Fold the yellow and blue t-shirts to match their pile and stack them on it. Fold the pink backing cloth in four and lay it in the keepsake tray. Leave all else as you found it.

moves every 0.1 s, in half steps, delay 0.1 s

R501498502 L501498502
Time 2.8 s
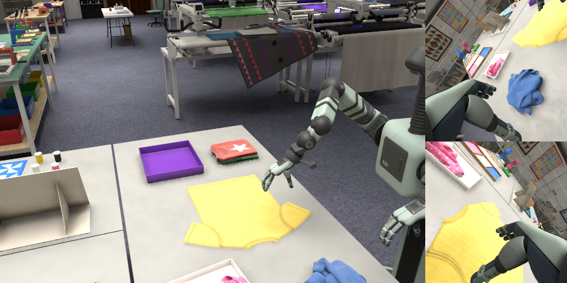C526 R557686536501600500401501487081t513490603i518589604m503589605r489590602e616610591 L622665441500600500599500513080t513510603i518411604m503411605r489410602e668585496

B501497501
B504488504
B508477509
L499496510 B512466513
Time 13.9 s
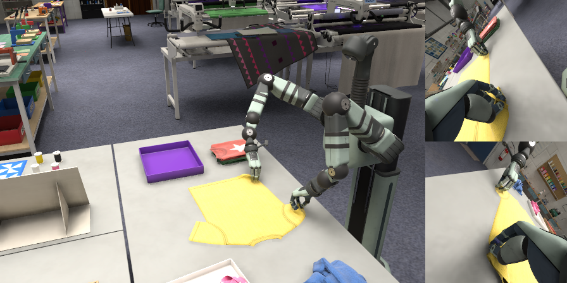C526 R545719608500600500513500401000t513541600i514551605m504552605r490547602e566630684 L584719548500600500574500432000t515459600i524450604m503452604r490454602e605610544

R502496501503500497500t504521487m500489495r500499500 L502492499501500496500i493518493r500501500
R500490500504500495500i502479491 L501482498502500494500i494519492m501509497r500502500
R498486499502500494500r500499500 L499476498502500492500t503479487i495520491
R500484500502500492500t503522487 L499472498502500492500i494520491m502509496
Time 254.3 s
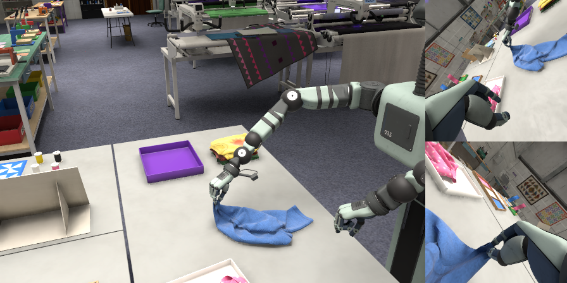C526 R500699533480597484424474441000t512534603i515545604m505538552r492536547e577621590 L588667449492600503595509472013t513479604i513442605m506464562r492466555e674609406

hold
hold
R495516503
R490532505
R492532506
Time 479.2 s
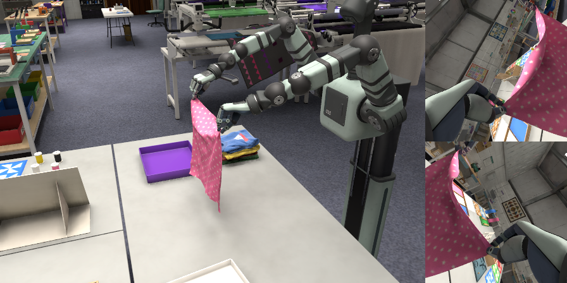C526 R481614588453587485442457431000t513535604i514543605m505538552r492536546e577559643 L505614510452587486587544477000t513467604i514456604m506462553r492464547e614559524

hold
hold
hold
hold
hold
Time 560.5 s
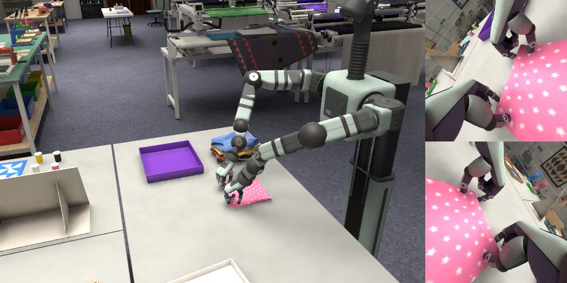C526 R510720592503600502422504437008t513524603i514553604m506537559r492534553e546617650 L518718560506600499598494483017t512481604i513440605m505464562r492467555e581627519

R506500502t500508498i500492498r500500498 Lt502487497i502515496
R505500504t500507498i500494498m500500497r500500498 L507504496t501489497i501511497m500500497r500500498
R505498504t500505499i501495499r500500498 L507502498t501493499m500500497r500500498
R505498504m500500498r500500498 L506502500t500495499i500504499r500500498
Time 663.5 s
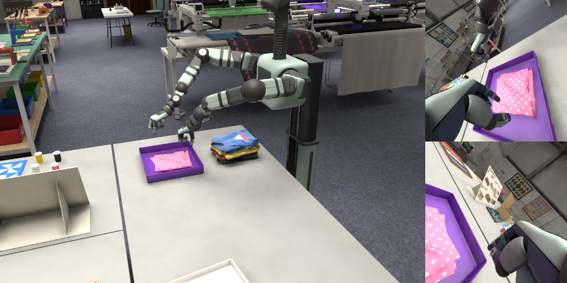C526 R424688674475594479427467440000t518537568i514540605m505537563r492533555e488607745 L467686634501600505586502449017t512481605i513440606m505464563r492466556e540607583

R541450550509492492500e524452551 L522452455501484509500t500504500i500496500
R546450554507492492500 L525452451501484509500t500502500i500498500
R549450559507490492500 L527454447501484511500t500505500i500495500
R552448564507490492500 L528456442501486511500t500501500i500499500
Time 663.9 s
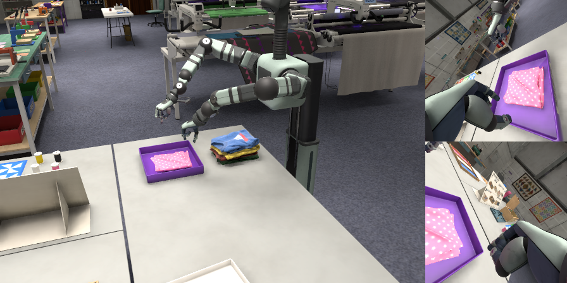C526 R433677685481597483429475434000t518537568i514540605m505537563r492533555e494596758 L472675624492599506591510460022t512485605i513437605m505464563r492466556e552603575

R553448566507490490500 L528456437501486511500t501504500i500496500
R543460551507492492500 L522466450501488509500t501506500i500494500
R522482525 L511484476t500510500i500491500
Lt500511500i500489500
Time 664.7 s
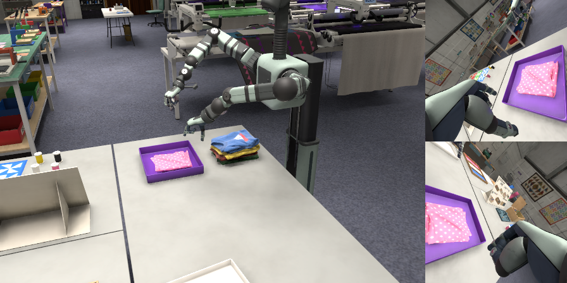C526 R444667699489599487433483428000t518537568i514540605m505537563r492533555e504588772 L477667611484598506594517470049t513503605i513418606m505464563r492466556e566602568

L506494502
R502498501 L504496501t500502500
hold
hold
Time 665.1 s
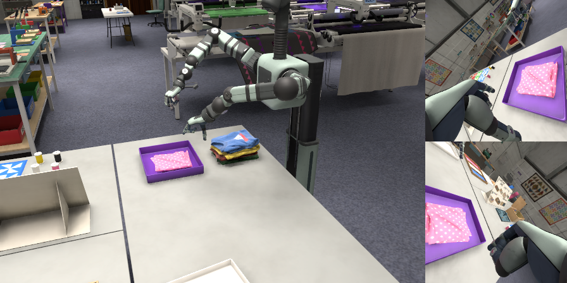C526 R444667699489599487433483428000t518537568i514540605m505537563r492533555e504588772 L477666612483598506594518470060t513510603i512411604m505464563r492466556e566602568

hold
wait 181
Rt500501501i500502501
Rt499499513i499513503m500500507r500499503
Rt498486531i500527504m499506525r499500519
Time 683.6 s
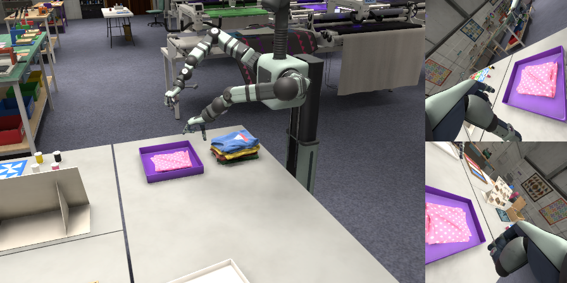C526 R444667699489599487433483428000t518537569i514541605m505537563r492533555e504588772 L477666612483598506594518470060t513511603i512411604m505464563r492466556e566602568

Rt496462534i501541500m498528539r498521541
Rt496458523i503537497m499546533r498544543
Rt498466506i504524496m499542517r499553526
Rm500524503r500533508
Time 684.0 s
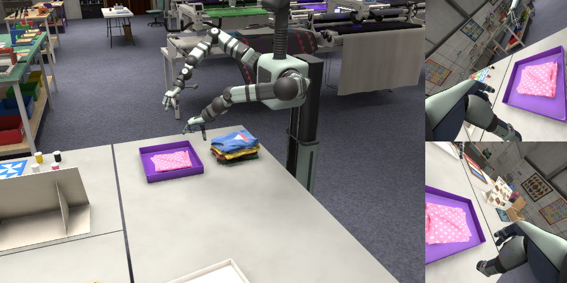C526 R444667699489599487433483428063t513501605i516582606m503570605r490561602e504588772 L477666612483598506594518470060t513511603i512411604m505464563r492466556e566602568

Rt500493498m500513499r500516498
Rr500508498
hold
hold
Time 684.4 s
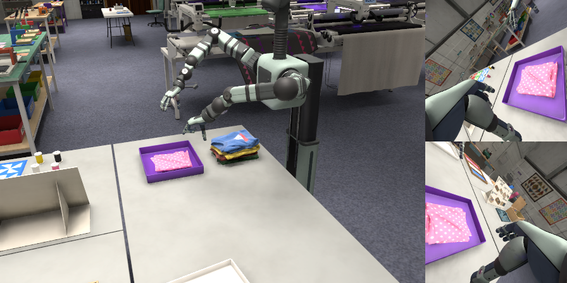C526 R444667699489599487433483428081t513490603i518589604m503589605r490588602e504588772 L477666612483598506594518470060t513511603i512411604m505464563r492466556e566602568

hold
hold
hold
hold
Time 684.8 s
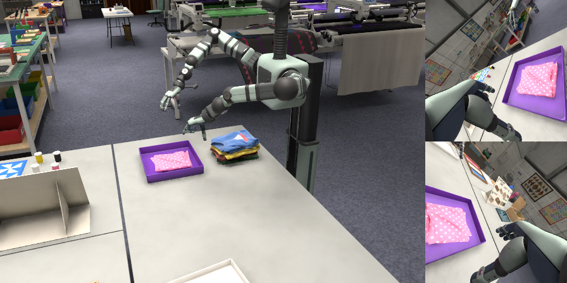C526 R444667699489599487433483428081t513490603i518589604m503589605r490590602e504588772 L477666612483598506594518470060t513511603i512411604m505464563r492466556e566602568

hold
hold
hold
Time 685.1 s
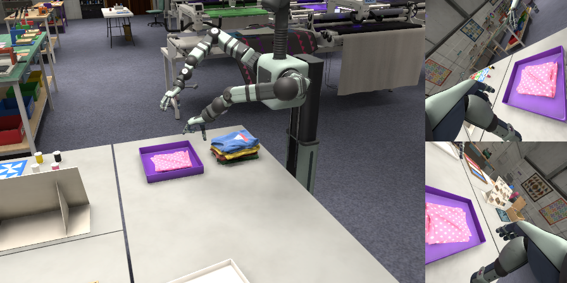C526 R444667699489599487433483428081t513490603i518589604m503589605r490590602e504588772 L477666612483598506594518470060t513511603i512411604m505464563r492466556e566602568

hold
hold
hold
hold
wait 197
done
